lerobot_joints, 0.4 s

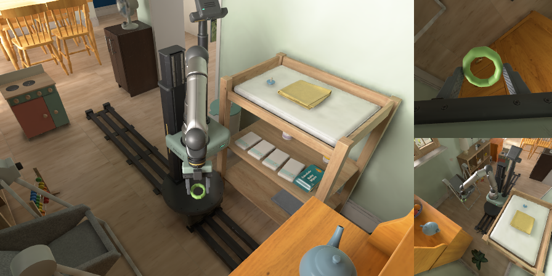R joints 22 10 -17 113 6 43 -5, 425 -293 826, 21 -15 -97, 60 80 1, 64. Torso joints 282. Base. Camera 971 -728 1689, -57 50 -65, 66 76 1
{"j1.pos": 21.9, "j2.pos": 9.9, "j3.pos": -17.3, "j4.pos": 112.6, "j5.pos": 5.6, "j6.pos": 43.0, "j7.pos": -5.4, "grip.pos": 58, "t1.pos": 281.7, "forward.pos": 0.0, "left.pos": 0.0, "turn_left.pos": 0.0}

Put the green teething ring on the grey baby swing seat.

{"j1.pos": 32.0, "j2.pos": 17.0, "j3.pos": -21.5, "j4.pos": 112.8, "j5.pos": 11.5, "j6.pos": 36.8, "j7.pos": -10.6, "grip.pos": 57, "t1.pos": 281.7, "forward.pos": 0.0, "left.pos": 0.0, "turn_left.pos": 0.0}
